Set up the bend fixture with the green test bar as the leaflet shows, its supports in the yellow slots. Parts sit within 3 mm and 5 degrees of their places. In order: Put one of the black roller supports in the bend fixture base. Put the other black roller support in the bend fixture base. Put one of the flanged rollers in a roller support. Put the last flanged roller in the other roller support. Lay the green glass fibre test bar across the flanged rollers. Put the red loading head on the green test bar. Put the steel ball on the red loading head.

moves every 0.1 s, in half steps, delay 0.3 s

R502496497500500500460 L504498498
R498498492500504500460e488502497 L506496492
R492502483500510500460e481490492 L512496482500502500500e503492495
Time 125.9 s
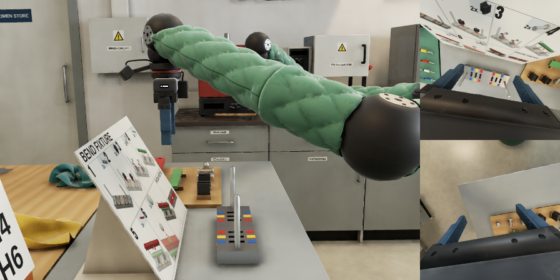C511 R543544626502600503506503400110e626545703 L474544484499600502497498600110e560526392

R484506470500516500473e472484488 L520498470500506500500e517478475
R479508457500522500500e464474485 L528498459502506501500e526472462
R473514450502526501500e457476481 L534502450502506501500e532472456
R467514446501530503500e446488473 L537498445500508500500e532484456
R468514444499532502500e441500470 L538500444500510500500e527504460
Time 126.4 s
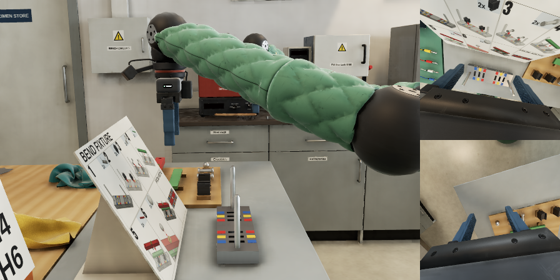C511 R540545622502600503496503400066e623542702 L477545479499600502499498600110e563523388

R466518440498534499500e440492467 L538502444501510498500e527512460
R464518442500534500500e444488469 L538500444501508498500
R467516441501532503500e441494465 L539500442500508500500e515504478
R470516441499532502500 L539500442500510500500
R468516440500532500500 L540502440500510500500
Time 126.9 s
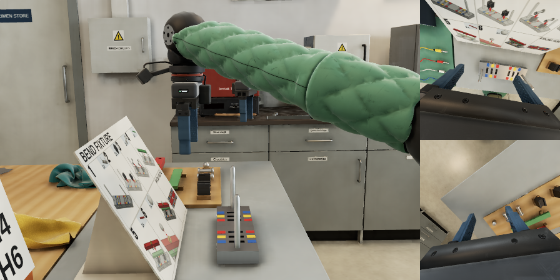C511 R531551607503600502466504406066e611538696 L487545465499600503508497600110e573520373

R466514440500532500500 L538500441500508500500
R464516442499534502500 L537502443500508500500
R463518441499534502500 L539500442500510500500
R464518442500532500500 L539500442500510500500
R468518444500532500500 L538500444501508498500
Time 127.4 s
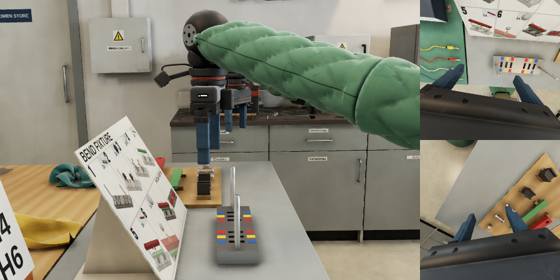C511 R521556590504600502439504421066e597537686 L498547449499600503516498599110e585522360

R466518443501534503500 L538500444501508498500
R466518443501534503500e447504447 L538500444500510500500
R468516444500532500500 L539500447498510499500
R467516446499532502500 L539500447498508499500
R465520445499532502500 L539500447500508500500
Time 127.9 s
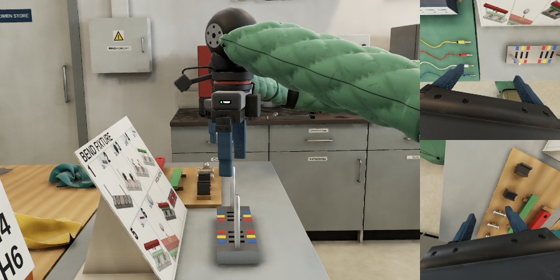C511 R510562573504600501416503445066e582539674 L508547433499600503525497597110e599526348

R465518445500532500500 L539500447500508500500e545504473
R465518445500534500500 L539500447500510500500
R469516450499532502500 L535498451500508500500
R473514455499528502500 L532500456500508500500
R477512463499522502500 L526498465498506499500
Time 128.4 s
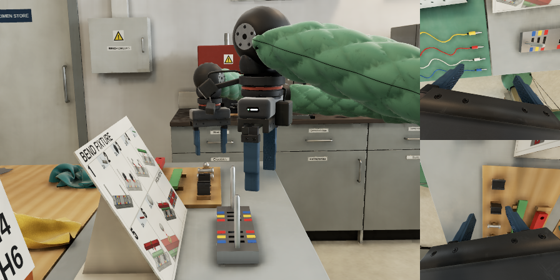C511 R500567557504600500404504474066e570540661 L519549418499600503533497594110e614527338

R483508472499516502500 L521498473498504499500
R490504486499510502500 L515496486
R498500496
hold
hold
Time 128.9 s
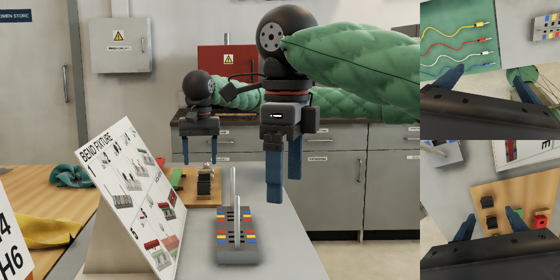C511 R493571546503600498400503496066e563542650 L526549407500600503539497592110e625529333

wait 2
R503496502
R505494503 L503494502
R504494505
L502494504
hold
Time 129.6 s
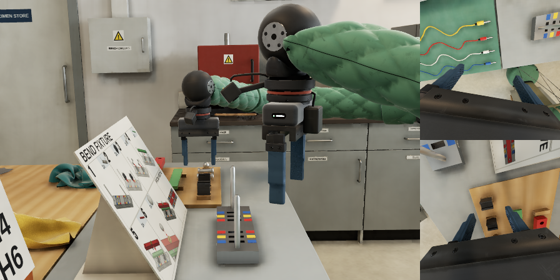C511 R493571545503600498400503497066e562542649 L526549406500600503539497592110e626529332

hold
R503500499500494500500
R504502501500488500500 L503496502
R506506502500482500500
R505508503500476500500
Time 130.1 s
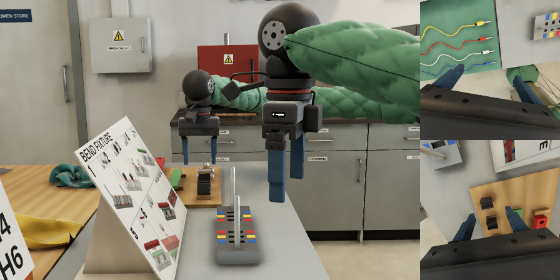C511 R493571546503600498400503495066e563542649 L526549407500600503539497592110e625529332

R503510502500472500500
R504512501500468500500
R506512502500468500500
R506512502500468500500
R504510501500468500500
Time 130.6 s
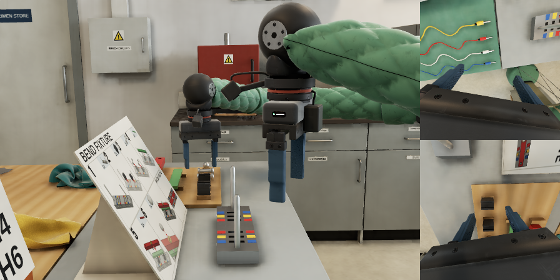C511 R494574546503600499403503475066e563543650 L526549407500600503539498592110e626529332

R504510501500468500500
R506510502500468500500
R505510503500468500500
R503510502500468500500
R503510502500468500500
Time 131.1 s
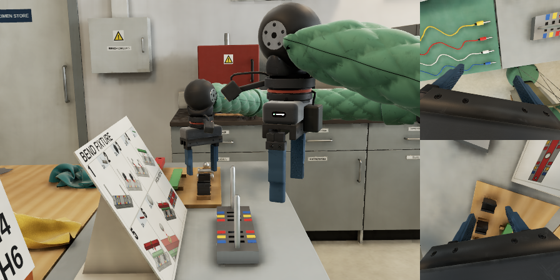C511 R495578546504600501418504443066e563545650 L526549407500600503539497592110e626529332

R503510502500468500500
R503510502500468500500
R503512502500468500500
R503512502500468500500e496506492
R503512502500468500500e496506492
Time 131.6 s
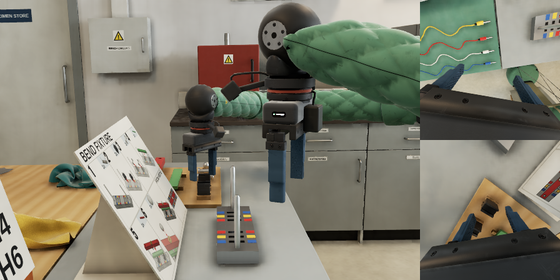C511 R495582546504600502439504421066e563547651 L526549407500600503539497592110e626529332

R502510501500468500500e496508492
R502512501500468500500e496510492
R502512501500468500500e496508492
R503510502498468499500
R503510502498468499500
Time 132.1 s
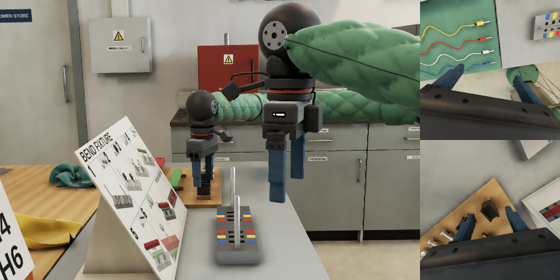C511 R495585547503600503464504407066e564547651 L526549407500600503539497592110e626529332

R503510502500470500500
R502508501500474500500
R502506501500480500500
R503504502500486500500
R503500502499492502500
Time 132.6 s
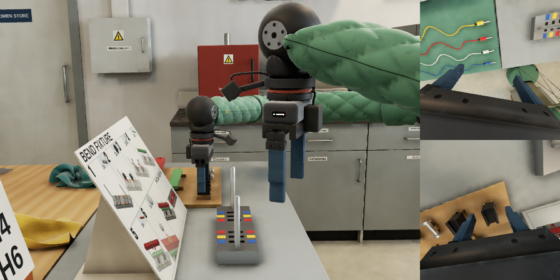C511 R495589547502600504493504400066e564548651 L526549407500600503539498592110e626529332

hold
R502496501
hold
R502498501500502500500
R502498501500506500500
R502496501500512500500
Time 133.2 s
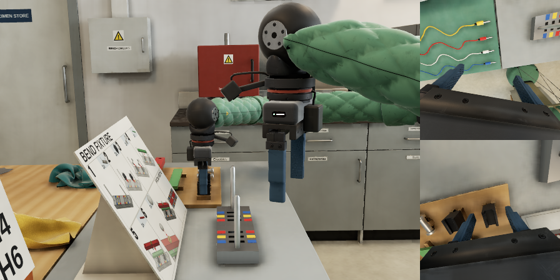C511 R495590547502600503503503400066e564549652 L526549407500600503539498592110e626529332

R502496501500518500500
R503496502500524500500
R503498502500530500500
R502496501500532500500
R502496501500532500500
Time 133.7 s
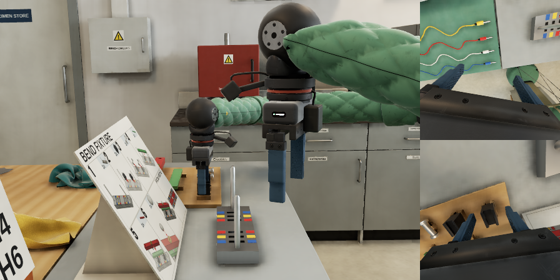C511 R495590547502600503489504401066e564549651 L526549407500600503539497592110e626529332

R502496501500532500500
R502498501500534500500
R502496501499534502500
R502496501499532502500
R503496502500532500500
